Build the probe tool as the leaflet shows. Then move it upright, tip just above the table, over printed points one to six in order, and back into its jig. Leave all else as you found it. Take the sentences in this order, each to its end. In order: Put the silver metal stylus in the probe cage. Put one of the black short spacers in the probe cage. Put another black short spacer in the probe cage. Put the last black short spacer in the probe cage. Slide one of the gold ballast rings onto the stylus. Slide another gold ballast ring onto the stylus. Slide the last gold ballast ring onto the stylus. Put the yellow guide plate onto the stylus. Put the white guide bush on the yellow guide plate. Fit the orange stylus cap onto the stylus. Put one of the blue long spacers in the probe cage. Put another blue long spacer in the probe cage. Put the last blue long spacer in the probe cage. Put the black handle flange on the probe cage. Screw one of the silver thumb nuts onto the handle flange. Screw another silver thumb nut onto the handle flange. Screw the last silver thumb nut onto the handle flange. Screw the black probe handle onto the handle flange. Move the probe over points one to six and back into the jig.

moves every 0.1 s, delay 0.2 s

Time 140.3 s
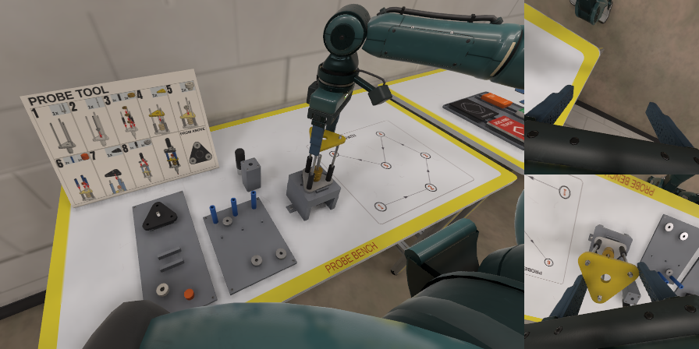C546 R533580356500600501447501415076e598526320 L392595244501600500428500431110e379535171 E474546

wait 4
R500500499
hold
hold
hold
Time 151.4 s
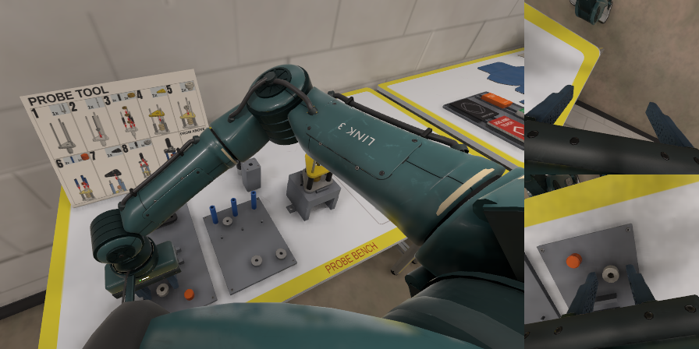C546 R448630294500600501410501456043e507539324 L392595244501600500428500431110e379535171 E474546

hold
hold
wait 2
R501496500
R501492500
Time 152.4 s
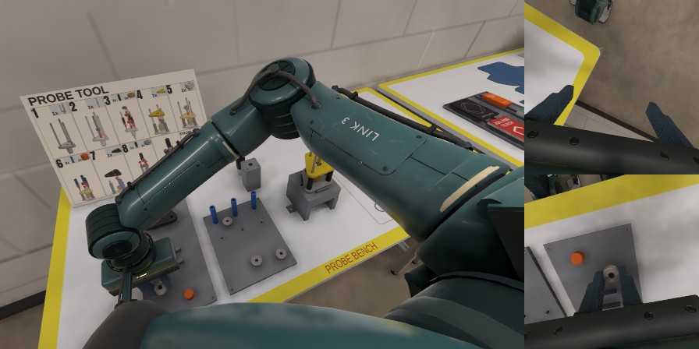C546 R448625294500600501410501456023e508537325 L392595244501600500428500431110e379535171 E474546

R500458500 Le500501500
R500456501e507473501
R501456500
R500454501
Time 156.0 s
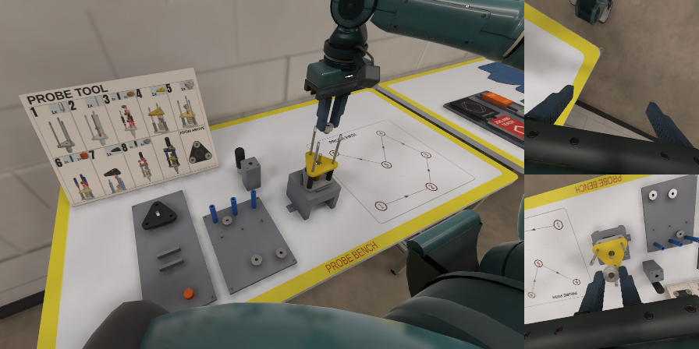C546 R534571357500600501410501456022e598522319 L392594244501600500428500431110e379535171 E474546

R500506501
R500509501
R500513500
R499515500
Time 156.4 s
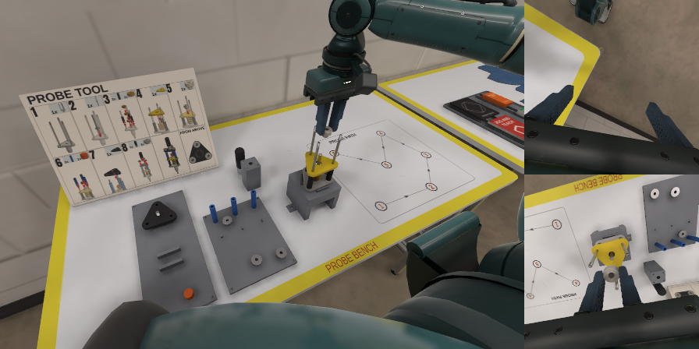C546 R533573357500600501410501456022e598523319 L392594244501600500428500431110e379535171 E474546

R499516500
R499515499
R499509499
R500503500
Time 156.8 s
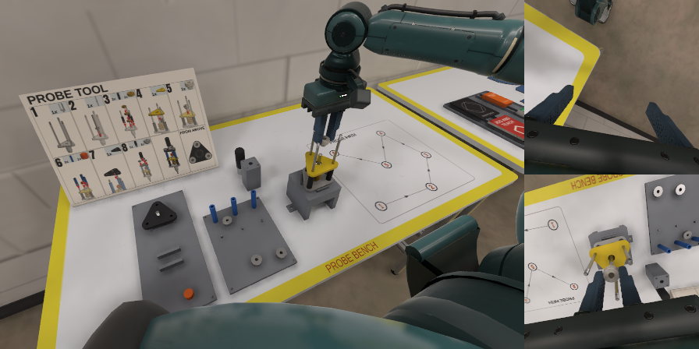C546 R533580357500600501410501456022e598525320 L392594244501600500428500431110e379535171 E474546

hold
hold
R500504500e500495501 Le500492501
R500508500
R500508500
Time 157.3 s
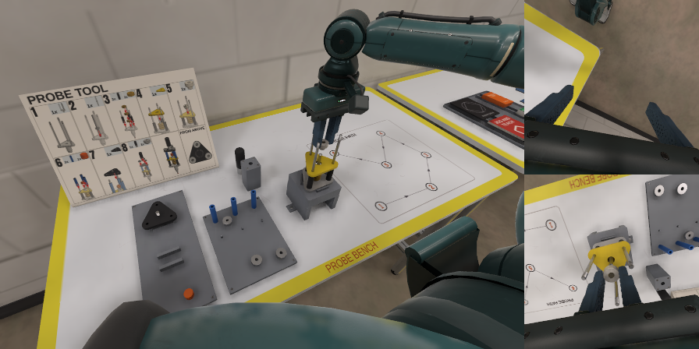C546 R533582357500600501410501456022e598526320 L392594244501600500428500431110e379535171 E474546

R500506500
hold
hold
R500500500
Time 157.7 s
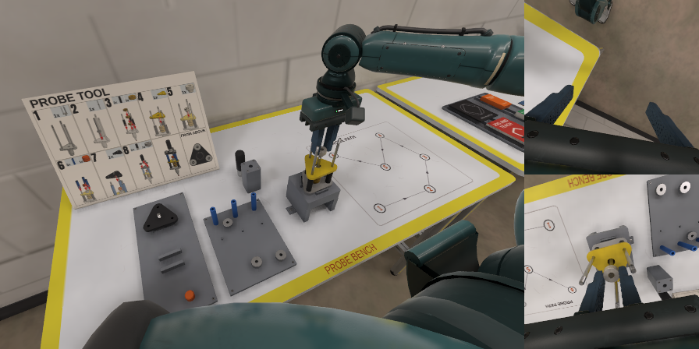C546 R533587357500600501410501456022e598528320 L392597244501600500428500431110e379536171 E474546

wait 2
R500501501
R501502501
R501502501
R500502500
R500503500
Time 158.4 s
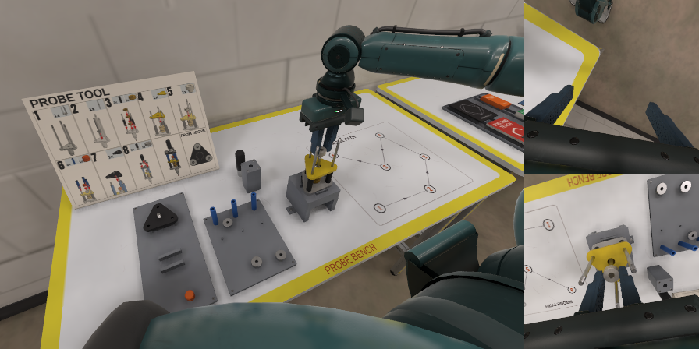C546 R533588357500600501410501456022e598528320 L392597244501600500428500431110e379536171 E474546

R500503500
R500504500
R500504500
R500503500
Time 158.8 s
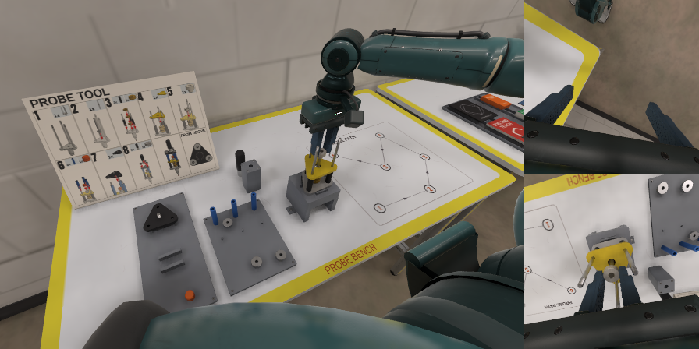C546 R533589357500600501410501456022e598528320 L392597244501600500428500431110e379536171 E474546

R501503500
R501503500
R500503500
R500504500
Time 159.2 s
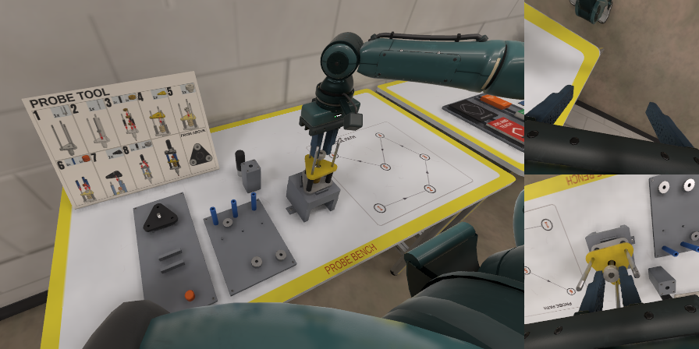C546 R533590357500600501410501456022e598528320 L392597244501600500428500431110e379536171 E474546

R500504500
R500504500
R500504500
R500503500
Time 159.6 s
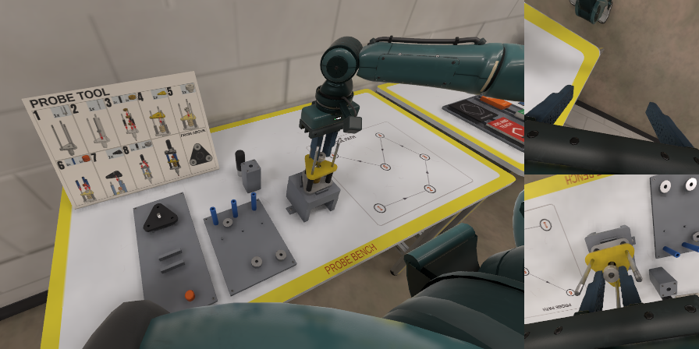C546 R533592357500600501410501456022e598529320 L392597244501600500428500431110e379536171 E474546

R500503500
R500503500
R500503500
R500503500
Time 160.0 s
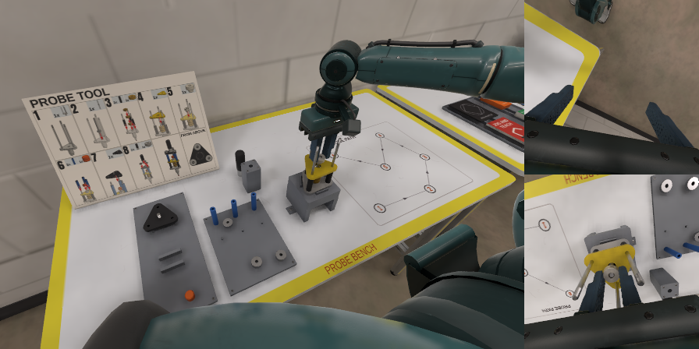C546 R533593357500600501410501456022e598529320 L392597244501600500428500431110e379536171 E474546

R501503500
R501504500
R500504500
R500503500
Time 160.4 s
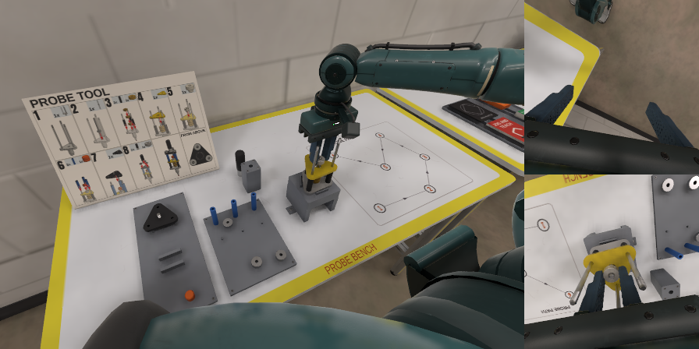C546 R533595357500600501410501456022e598530320 L392597244501600500428500431110e379536171 E474546

R499503501
R500503501
R500500500
hold
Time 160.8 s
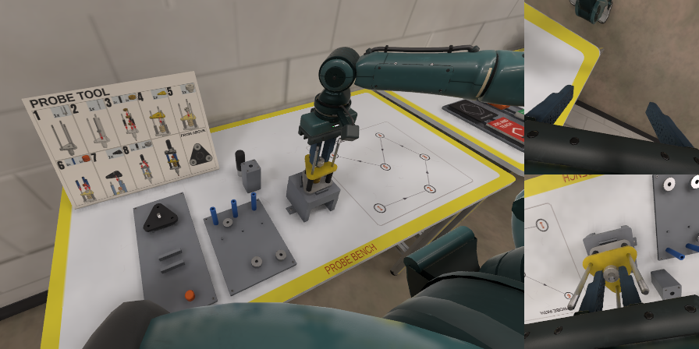C546 R533596357500600501410501456022e597530321 L392597244501600500428500431110e379536171 E474546

hold
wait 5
R499500499
hold
hold
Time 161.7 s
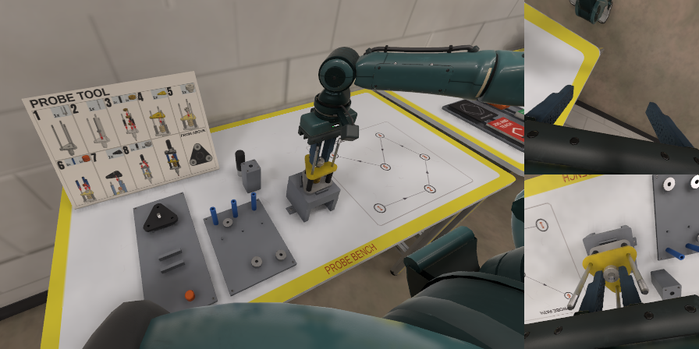C546 R533596357500600501410501456022e597530320 L392597244501600500428500431110e379536171 E474546

R500500500
R500501500
hold
R501502500
R501502500
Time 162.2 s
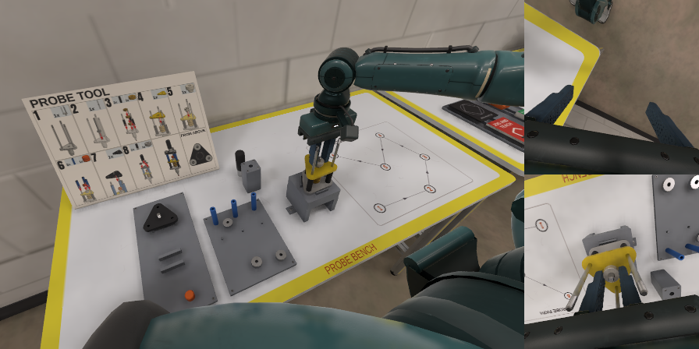C546 R533596357500600501410501456022e597530320 L392597244501600500428500431110e379536171 E474546

R500502501
R500502501
R500502500
hold
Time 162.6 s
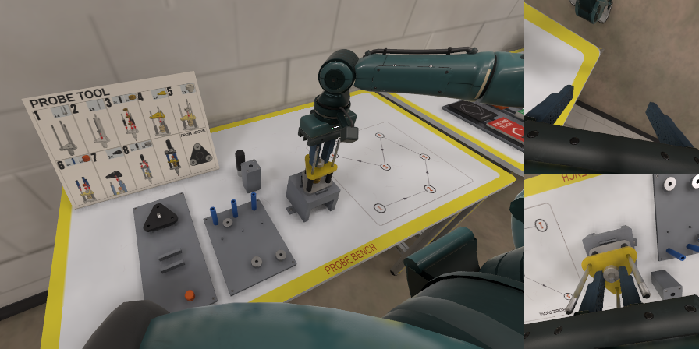C546 R533597357500600501410501456022e597530320 L392597244501600500428500431110e379536171 E474546

R500501500
R500502500
R500502500
R500502500
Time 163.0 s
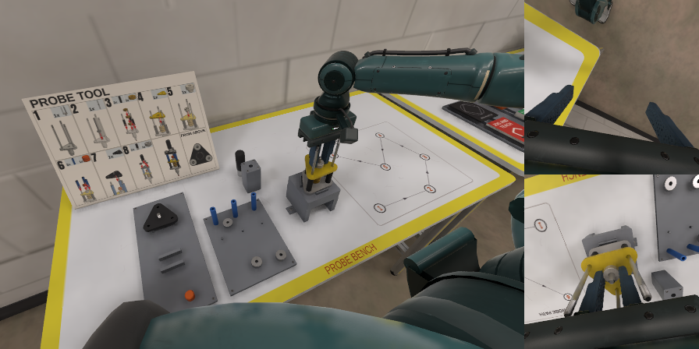C546 R533598357500600501410501456022e597531321 L392597244501600500428500431110e379536171 E474546

hold
R500502500
hold
hold
R500500500
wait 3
R500500500500500500514
R500500500500500500512
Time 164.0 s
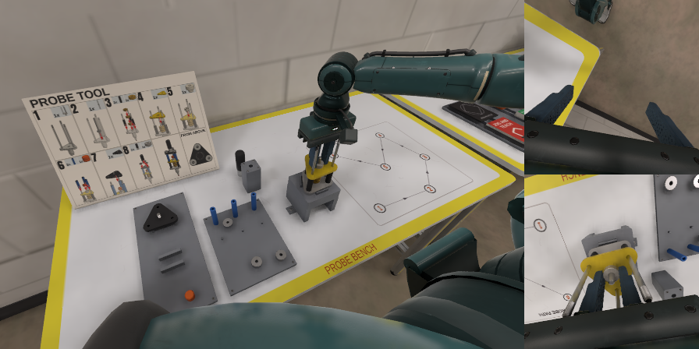C546 R533598357500600501410501456022e597531321 L392597244501600500428500431110e379536171 E474546

hold
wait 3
R500497500
R500493500
R500486500
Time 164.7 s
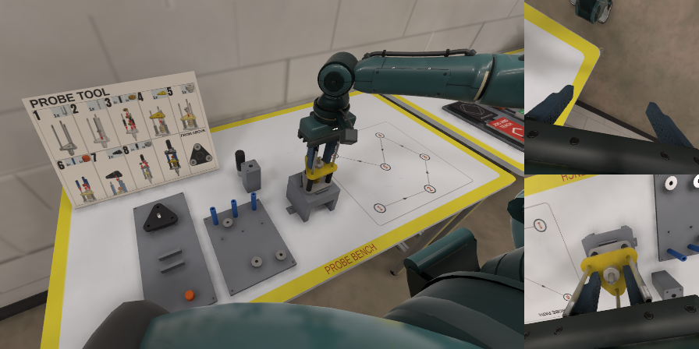C546 R533598357500600501410501456034e597531321 L392597244501600500428500431110e379536171 E474546

R499479500
R499470500
R499463500
R499459498
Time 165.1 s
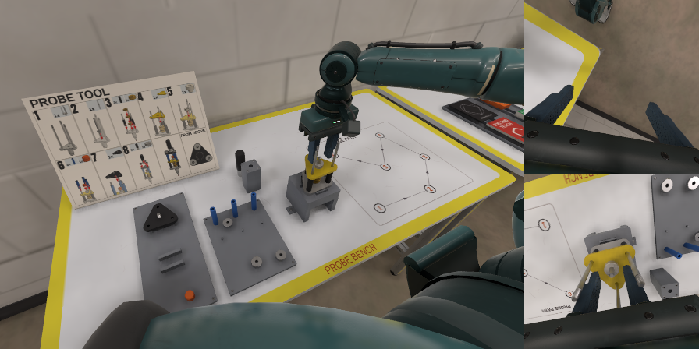C546 R533592357500600501410501456034e598529320 L392597244501600500428500431110e379536171 E474546

R496459496
R485470487e493487504
R474484476
R467494470
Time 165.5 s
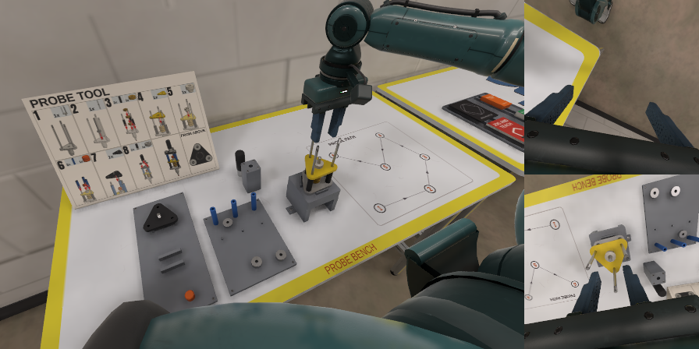C546 R532575356500600501410501456034e597526320 L392597244501600500428500431110e379536171 E474546

R465499469
R465501469e479491512
R466501470
R467500470
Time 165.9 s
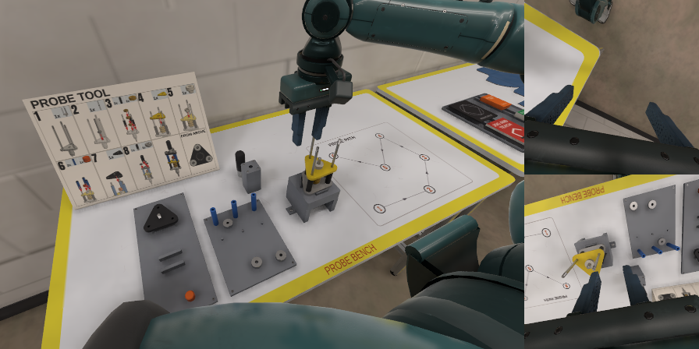C546 R520572345501600501410501456034e591522324 L392597244501600500428500431110e379536171 E474546

R466500469499500500503
R466500469e469490511
R466501470
R467501470
